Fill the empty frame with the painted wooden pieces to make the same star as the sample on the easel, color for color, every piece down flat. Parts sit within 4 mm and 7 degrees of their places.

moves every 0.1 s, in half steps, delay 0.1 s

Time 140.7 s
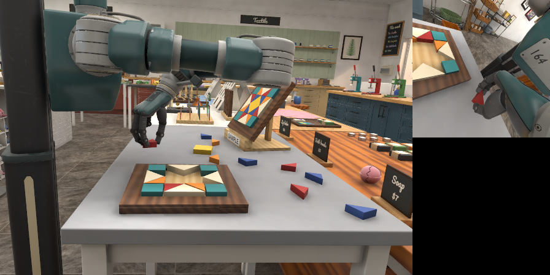C512 R469550441500600501423500436025t515525625i524564625m506566626r491540558l479540553e533494391

R589498411498528499500r499501499l500501499e455486313
R587502410498528499500
R583502412498528499500
R564508433498522499500r500501499l500501499
R543512459498514499500
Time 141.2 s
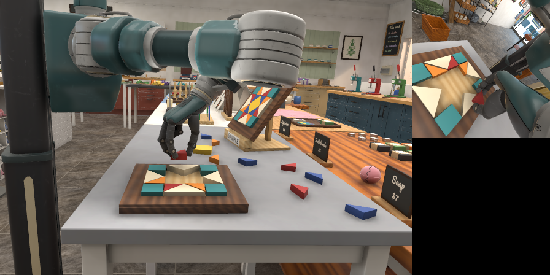C512 R491549417499600501409500459025t515525625i524564625m506566625r490541557l478541552e517492350

R521510483
hold
hold
hold
R497506500498502499500
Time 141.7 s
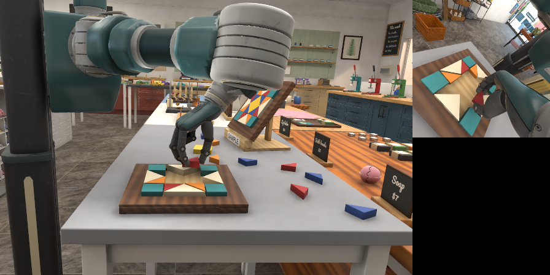C512 R495551414500600500407500462025t515525624i524564625m506566625r490542556l478542551e515493348

R497514500498504499500
R499518502
R498516503
R500510507
R499504512
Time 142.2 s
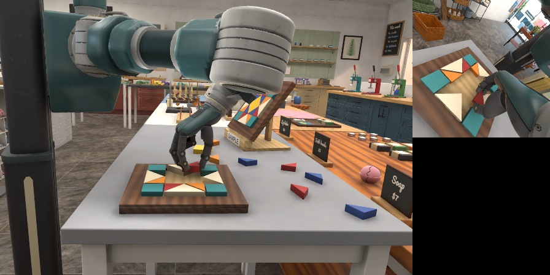C512 R496555414500600499407500464025t515526624i524564625m506566625r490542556l478542551e515494349

R502500511
R500500510
hold
hold
hold
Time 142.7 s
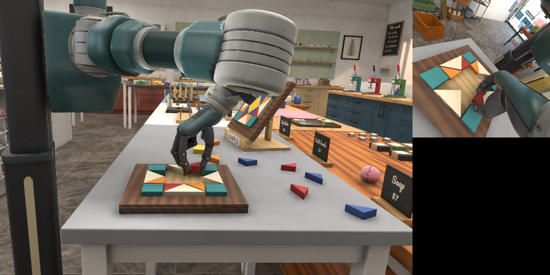C512 R496555416500600499407500464025t516526624i524564626m506566625r490542556l478542551e516494350

Rt500507499i499497499m500496499r500501500l500500501
Rt499502499i500502499m500501499r500499502l501498502
Rt499496500i500508500m500506500r500498507l501499504
Rt499494500i500510500m500508500r500498505l500498504
Rt499493500i499509500m501507500r500499504l500499503
Rt500493500m501505500r500500502
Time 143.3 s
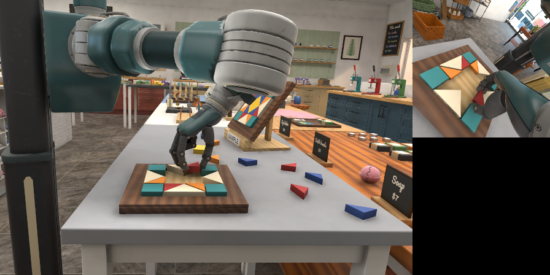C512 R496555416500600499407500464037t515521624i524574625m506574625r490540562l478540555e516494350

R499500502t500495500i500501500r500500502l500500502
Rm500501500r500500502
R500490507500502500500r500500502l500500502
R502472518500504500500m500499500r500500502
R512466545500510500500t500502500l501500501
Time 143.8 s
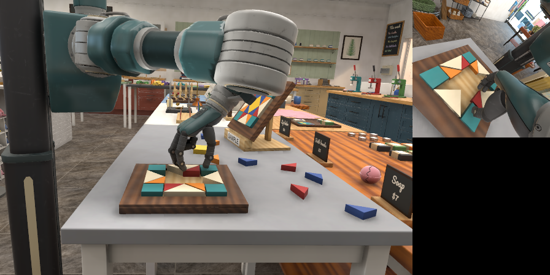C512 R496553416500600500406500465044t515517624i524575625m507576625r490540565l478540558e517494351

R524476578500518500500l501500501e537484555
R533488603500524500500
R534496612500528500500
R533502611501528498500l500499501
R532510608501528498500
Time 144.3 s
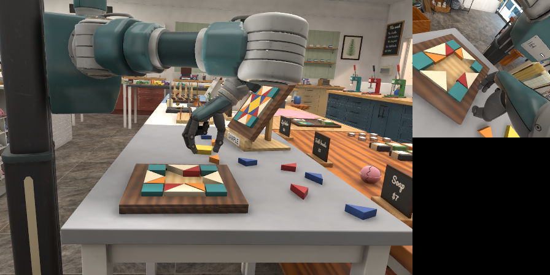C512 R505549442500600499401500485041t515518624i524575625m507575625r490540566l479539559e528492370

R526520592501522498500e521510571
R517534563503516500500e512516550
R508534535503510500500e504516525
R502520511
R499506502501500498500
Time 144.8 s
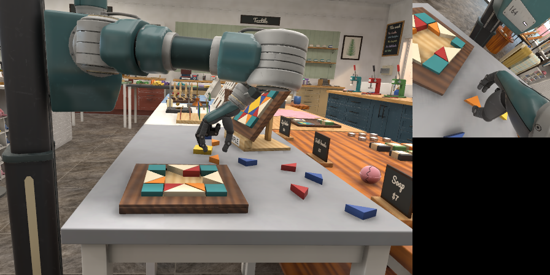C512 R510555456499600500400499498041t515518624i524575625m507575625r490540566l479539560e531495382

hold
hold
R496512502
R496526502t500505500i500498500m500498500r500500499l500501499
R496528502t500502500r500500501l500501500
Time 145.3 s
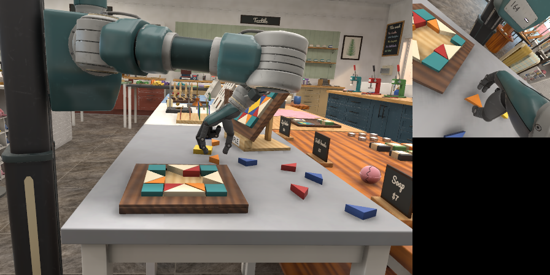C512 R510558456500600500400500498040t515519624i524574625m507575625r490540566l479539559e531497382

R499520502t500502500i500499500m500499500r499500500
R499510502t500506499i500497499m500497499r500500499l500500499
Rt500501500i500499500m499500500r500501500l500499500
Rt500504500i500498500m500498500r500500499l501500499
Rt500497501i500500501m500500501r500500501l501500501
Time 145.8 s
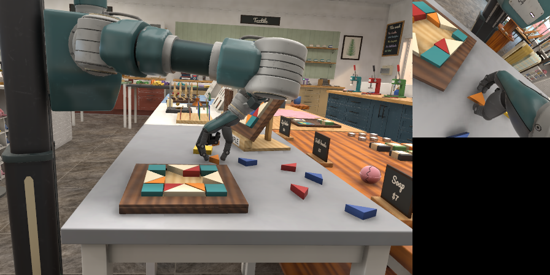C512 R510561457500600500400500498033t515524624i524572625m506572625r490540566l478539559e531498382

Rt500501500i500499500m500498500
Rt500506500i500493500m500493500
Rt500512500i500488500m500488500
Ri500488500m500489500
Rt500503499i500499499m500499499
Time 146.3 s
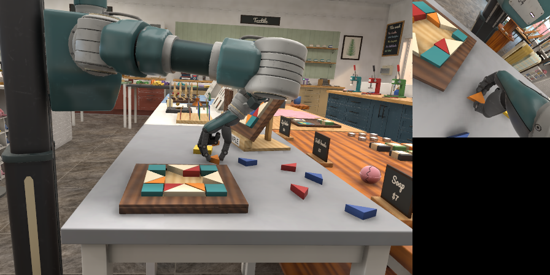C512 R510561457500600500400500498018t515529625i524562626m506563626r490540566l479539560e531498382

Rt501507497i499500498m500499498r500500497l500500498
R497496500t501512495i499499498m500498497
R496476499t501510497i499497499m500496498r500500497l501500497
R496454495500502500500i499494499m500494498r500500497l501500497
R492446473500512500500r500500497
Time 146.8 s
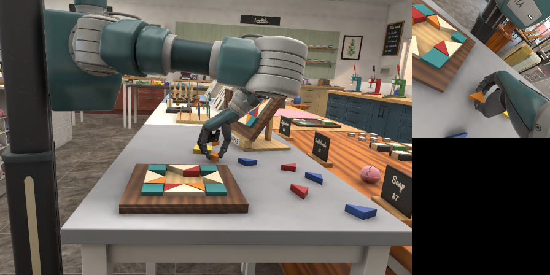C512 R510555456500600500400500499018t515532624i524564625m506565625r490540562l479539556e531496381

R484454443500524500500r500500497l500500498
R479468412500538500500i499495499r500500497l500500498
R475484392500546500500e434482357
R475494385499550502500r500501497l500501498
R478496387499550502500
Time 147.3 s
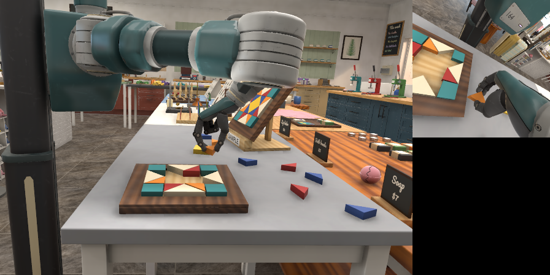C512 R505549433500600500405500531018t515531624i524564625m506564625r490540559l479540553e517492351

R479498390499548502500
R480500396498544499500t500509498r500501499l500501499
R484506421498534499500
R490510452500522500500
R495510479499510502500i499496499m500496499r499501499l500501499
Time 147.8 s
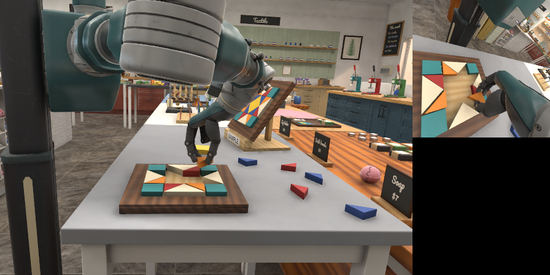C512 R501550410500600501421500562018t515531624i524564625m507564625r490541557l478541552e489491326

R499504494
hold
hold
R499506502500502500500e495514497
R499514502500504500500
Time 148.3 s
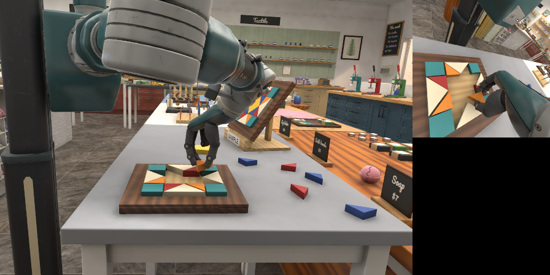C512 R501551410500600500422500563018t515531624i524564625m507565625r490542556l478542551e488492326

R499518502500504500500
R499518502
R504512505
R510504510
R511500512
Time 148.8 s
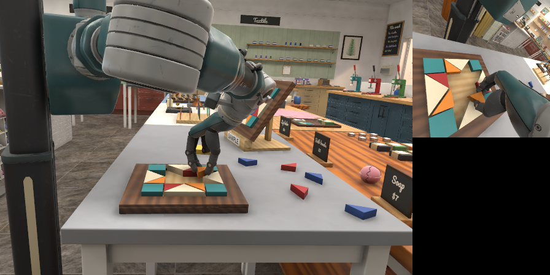C512 R502555410500600500424500564018t515531624i524564625m507565625r490542556l478542551e489493326

R508500510
hold
hold
hold
Rt500504499i500498499m500497499
Rt501500500i500500501m500499500
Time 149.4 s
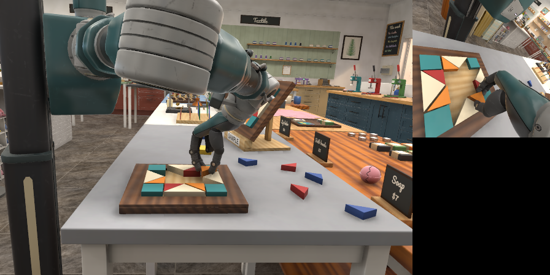C512 R504555411500600500424500564018t515531624i524564625m507565625r490542556l478542551e491493327

Rt500499500i500501500m500501500
Rt500498500i500502500m500502500
Rt500498500i500502499m500503500
Rt500497500i500503500m500503500
Rt500489500i500508500m500509500r500500503l501498502
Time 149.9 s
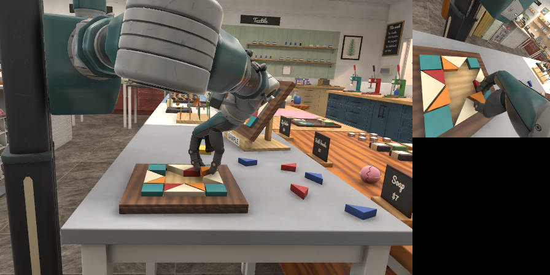C512 R504555412500600500424500564024t515529624i524568625m507568625r490542556l478542551e491493327

Rt500486500i500508500m500510500r500499504l500499503
Rt500486500m500507500r501497505l501498506
Rt500491500i500503500m500504500r500499506l500499503
Rt500499500
Rt500503500r500501503l500500502
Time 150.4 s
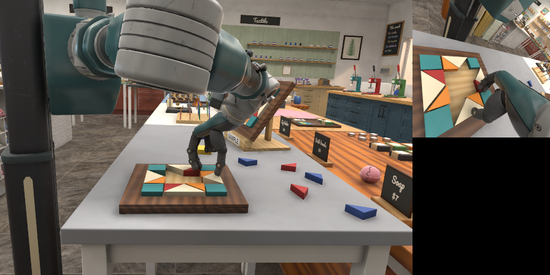C512 R504555411500600500424500564047t515514624i524575625m507577625r490540564l478540556e491493327

R503490500m499500500r500500502
R515472496t500503500
R542468485498502499500m500498500l500500502
R574478474500504500500r500500501
R598492464500504500500
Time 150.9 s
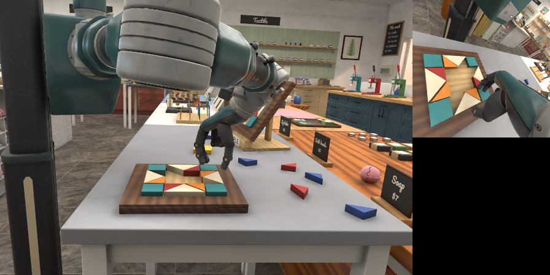C512 R515550407499600500425499566043t515518624i524575625m506576625r490540566l478540559e491493328

R607498458500504500500l501499501
R607498455498504499500
R606498452498504499500
R608498451498504499500
R606498452498506499500
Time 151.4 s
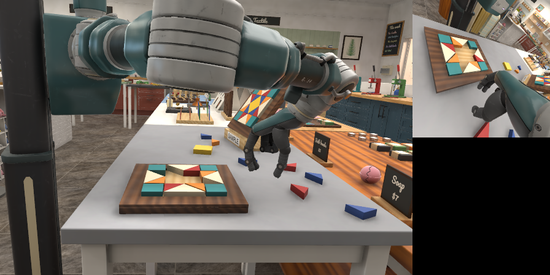C512 R541549396499600500427499568042t515518624i524575625m506576625r490540566l479539560e499494333

R608500453e547498538
R610500455500504497500e556494549
R611502456500504497500
R607508455497504498500
R588518464497504498500
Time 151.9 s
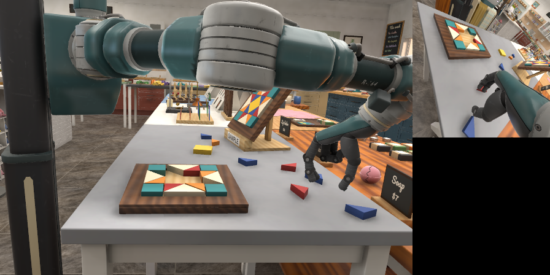C512 R570550383499600501430499571042t515518624i524575625m506576625r490540566l479539560e513494346

R560532476
R531532487
R511518495
hold
hold
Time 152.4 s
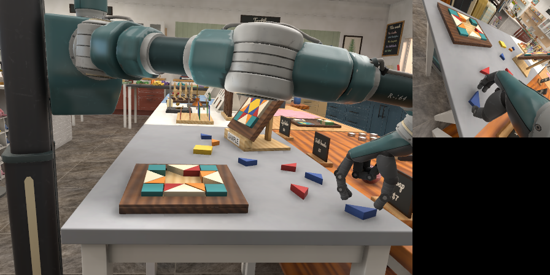C512 R579556379500600500431500572042t515518624i524575625m506576625r490540566l479539560e520496355

hold
R496500502
R496506502
R496518502
R496526502
R496524502
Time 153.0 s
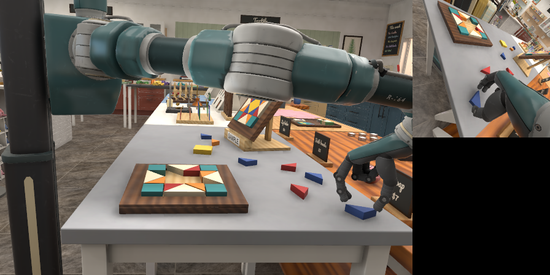C512 R579558380500600500431500572042t515518624i524575625m506576625r490540566l479539560e520498355

R497514500
hold
hold
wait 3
R496496502
hold
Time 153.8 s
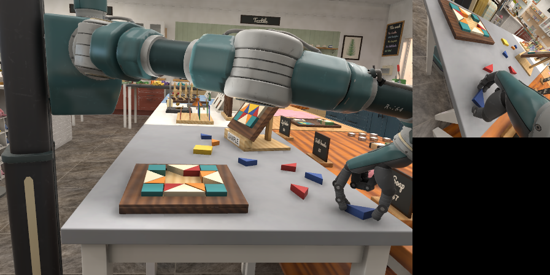C512 R579561380500600500431500572042t515518624i524575625m506576625r490540566l479539560e520499356

hold
hold
Rt500505500i500494500m500495500
Rt500510500i500489500m500489500
Rt500511500i500488500m500488500
Rt500510500i500495500m500493500
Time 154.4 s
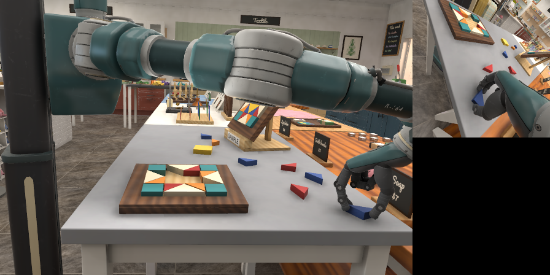C512 R579561380500600500431500572027t515524624i524567626m506567626r490540566l479539560e520499356

Rt500497500i499495500m500494500
Rt500502499i499497499m500498499r500500499l500500499
Rt500507498i499495499m500496498r500500497l500500498
Rt501512498i499497499l501500497
R494486501m500496499r500500497
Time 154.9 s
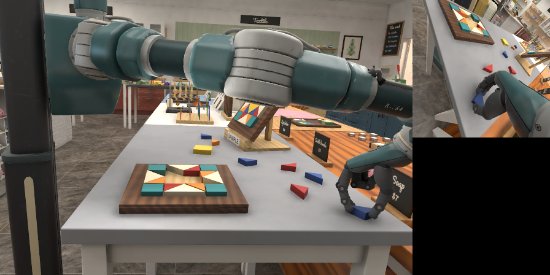C512 R579561380500600500431500572025t515525624i524564626m506566625r490540564l479539558e520499356

R494462501i499496499r500500497l501501497
R481446499t500509498m500495498r500500497
R459444496m500494498r500500497l500500498
R430454488500502500500r500500497l500500498e447478429
R406466481
